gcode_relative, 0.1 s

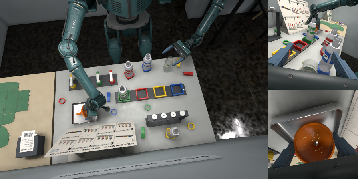R 580 -334 49, 0 -56 -83, 100 0 0, 85. L 340 217 166, 44 -89 -14, -90 -44 0, 92. Base. Camera 826 -50 1021, -34 3 -94, 13 99 -1

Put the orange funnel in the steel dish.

T1 G91 G1 X0.0 Y0.0 Z0.0 A0.0 B0.0 C0.0 S81.1
